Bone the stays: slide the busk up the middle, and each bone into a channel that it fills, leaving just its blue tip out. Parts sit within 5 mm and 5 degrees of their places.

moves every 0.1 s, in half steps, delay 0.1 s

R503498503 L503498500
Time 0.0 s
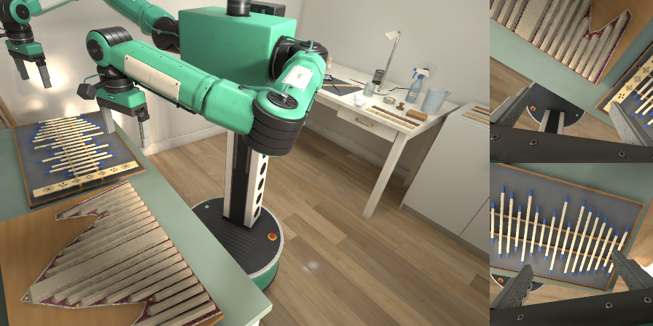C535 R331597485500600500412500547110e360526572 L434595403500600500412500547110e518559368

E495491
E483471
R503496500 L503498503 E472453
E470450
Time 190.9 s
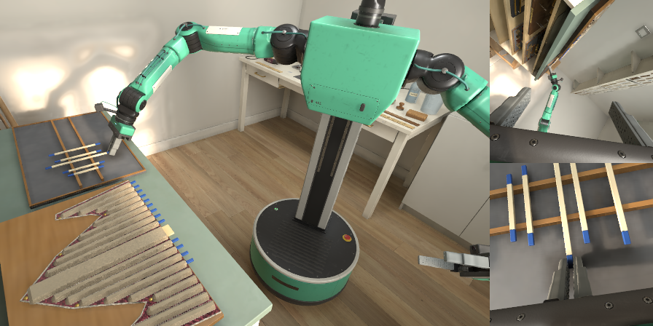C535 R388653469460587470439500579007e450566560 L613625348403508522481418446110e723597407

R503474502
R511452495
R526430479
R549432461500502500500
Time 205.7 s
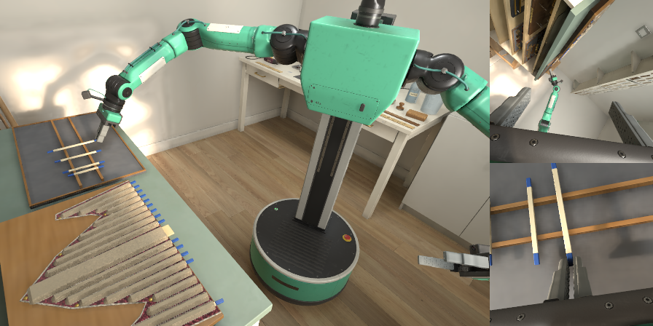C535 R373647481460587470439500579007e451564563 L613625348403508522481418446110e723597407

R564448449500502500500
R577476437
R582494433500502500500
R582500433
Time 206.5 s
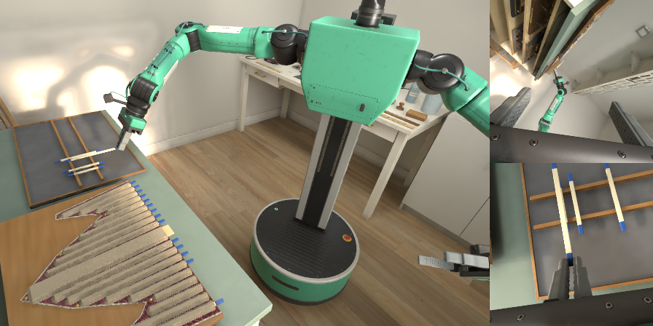C535 R405639455460587471441500581007e449566559 L613625348403508522481418446110e723597407

R587502433500502500500
R587504433
R587502433500502500500
R588498432
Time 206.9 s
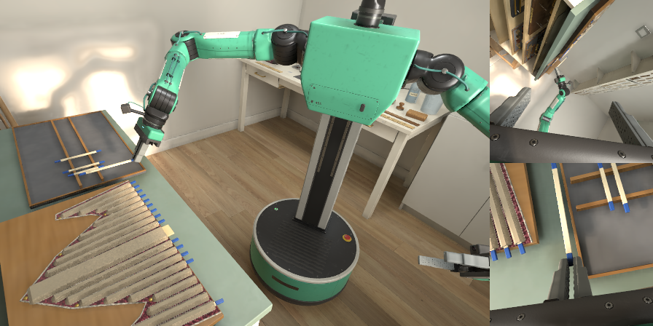C535 R423639440459587472443500582007e447572549 L613625348403508522481418446110e723597407

R586498431500502500500
R585500432
R582502433500502500500e503538415
R580504433e507534412
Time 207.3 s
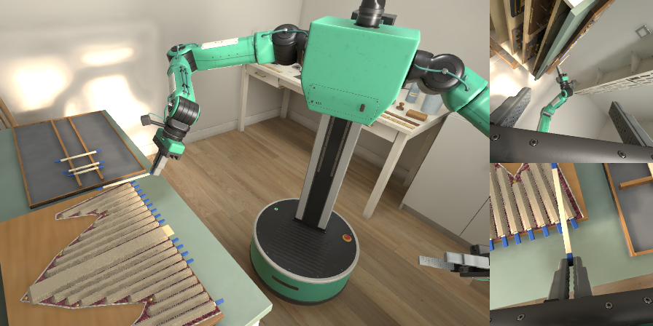C535 R442640424459587472444500583007e446582533 L613625348403508522481418446110e723597407

R581502432500502500500e512534409
R582496433
R586496435499502502500
R586498438
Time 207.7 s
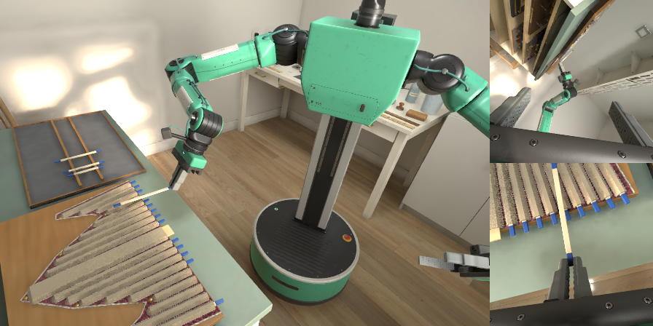C535 R460640409458587473445499584007e448589513 L613625348403508522481418446110e723597407

R584500437500502500500e533526406
R583502435e538520405
R583500435498502499500e542516407
R583498435
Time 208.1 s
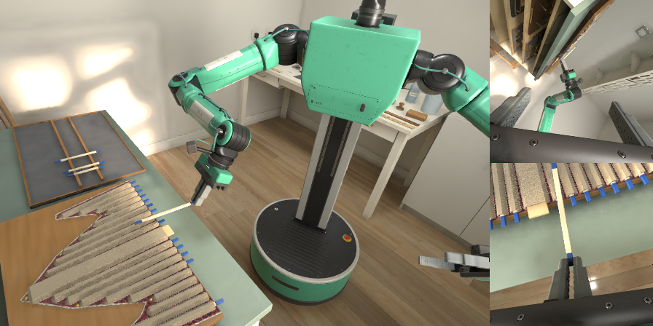C535 R478640395458587474446499584007e455595493 L613625348403508522481418446110e723597407

R580498436
R580500436500502500500
R580498436
R580496436e564502417
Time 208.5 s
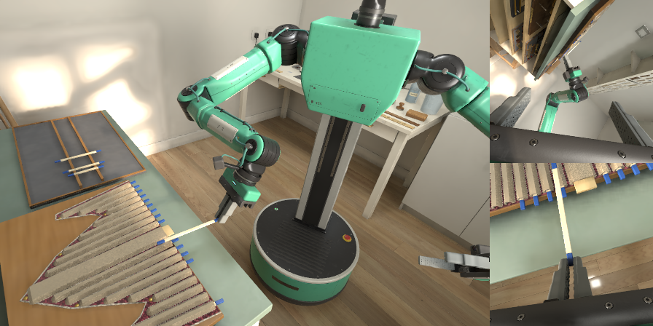C535 R496641380457587475448499585007e467598474 L613625348403508522481418446110e723597407

R580494433497502501500e567496420
R580496433e575496423
R583496435500502500500e582494425
R585496439e586494430
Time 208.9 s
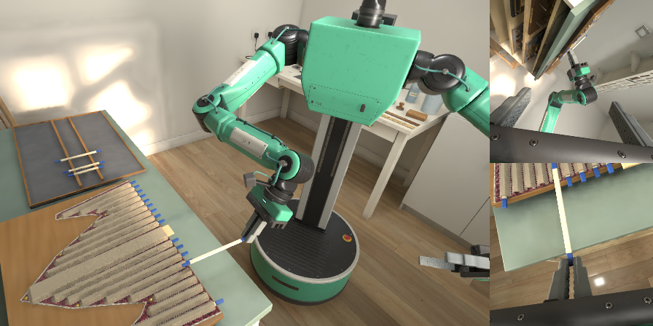C535 R514640365457586475449499586007e482598457 L613625348403508522481418446110e723597407

R576500445e578494442
R557504459498500499500e563494458
R527512478
R505522493
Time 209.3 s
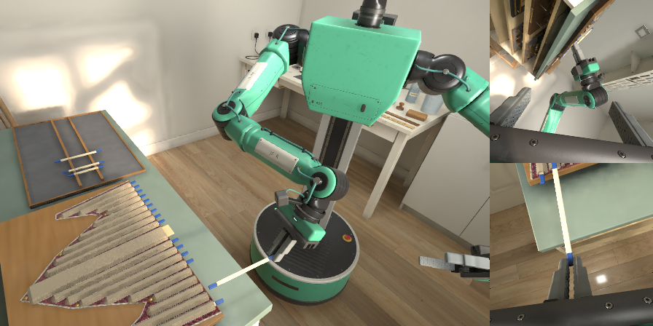C535 R529641354457587476450499587007e498597444 L613625347403508522481418446110e723597407

R496524499
R497518501
hold
R501502503
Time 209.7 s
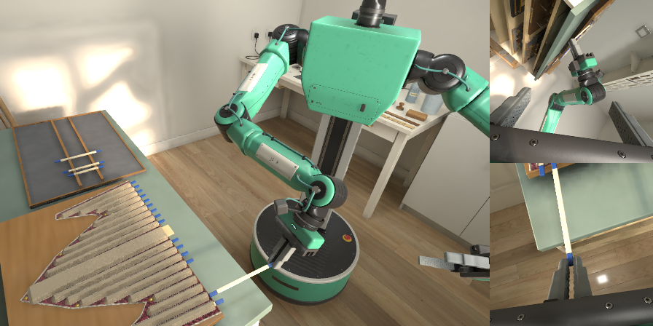C535 R528646353457587475450499586007e500599444 L613625348403508522481418446110e723597407

hold
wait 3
R498498503
R497496505
hold
